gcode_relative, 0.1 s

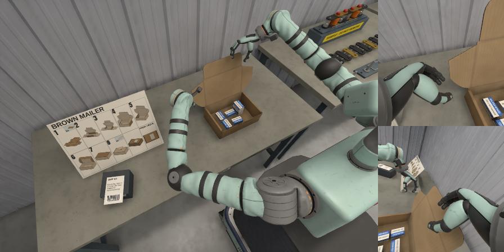R 635 -39 339, -18 34 -92, 69 72 13, 43, tips 13 11 104, 17 67 105, 3 67 105. L 612 219 181, -3 -58 -81, -95 -22 20, 31, tips 13 -18 104, 18 -61 105, 3 -61 105. Base. Camera 60 495 896, 51 -24 -83, -45 -89 -2

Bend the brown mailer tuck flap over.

T1 G91 G1 X8.4 Y2.6 Z4.3 A1.9 B2.1 C-5.4 S43.5
T2 G91 G1 X6.7 Y1.5 Z1.4 A-1.1 B0.4 C0.6 S31.2
